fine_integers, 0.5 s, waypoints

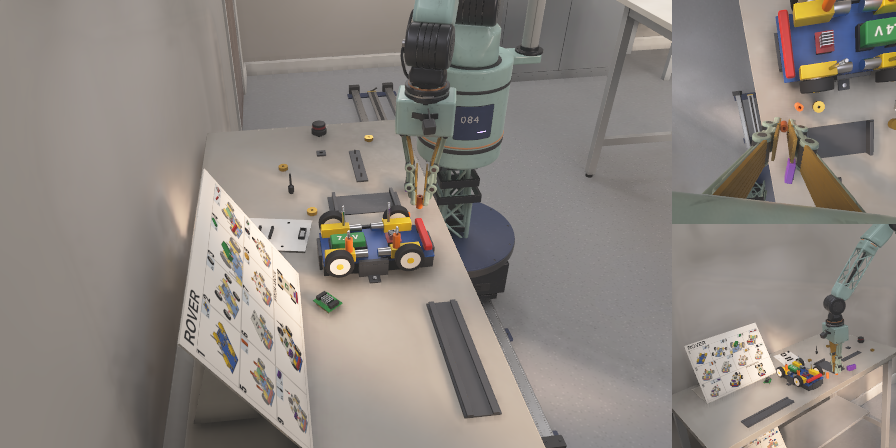R 719 -300 59, 0 0 -100, -26 -97 0, 14. Base. Camera 1847 -574 798, -81 6 -58, 9 100 -3
71913,-29974,5948,31145,-4049,-6,1367,0,0,0

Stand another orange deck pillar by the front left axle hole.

74977,-32969,12085,31039,-4600,-28,0,-1,0,0
